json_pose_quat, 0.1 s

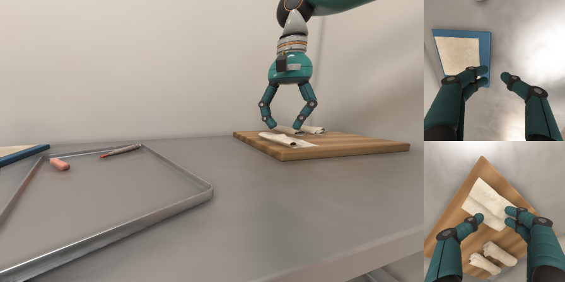R 506 -313 917, 0 0 -100, 77 64 0, 36, tips 0 -27 146, 12 26 147, -12 26 147. L 507 308 936, 19 0 -98, -98 1 -19, 21, tips 0 20 145, 12 -19 146, -12 -18 147. Base. Head -18 12. Camera 183 -29 955, 93 -30 -21, -31 -95 0
{"right": {"position": [0.506, -0.313, 0.917], "rotation": [0.001, 0.424, 0.906, 0.002], "gripper": 0.036, "thumb": [0.000, -0.027, 0.146], "index": [0.012, 0.026, 0.147], "middle": [-0.012, 0.026, 0.147]}, "left": {"position": [0.507, 0.308, 0.936], "rotation": [0.067, -0.701, 0.707, -0.070], "gripper": 0.021, "thumb": [0.000, 0.020, 0.145], "index": [0.012, -0.019, 0.146], "middle": [-0.012, -0.018, 0.147]}, "base": [0.000, 0.000, 0.000], "head": [-0.313, 0.209]}

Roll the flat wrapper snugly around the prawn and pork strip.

{"right": {"position": [0.506, -0.314, 0.917], "rotation": [0.001, 0.611, 0.791, 0.001], "gripper": 0.037, "thumb": [0.000, -0.028, 0.146]}, "left": {"position": [0.507, 0.308, 0.935], "gripper": 0.022, "middle": [-0.012, -0.018, 0.146]}}
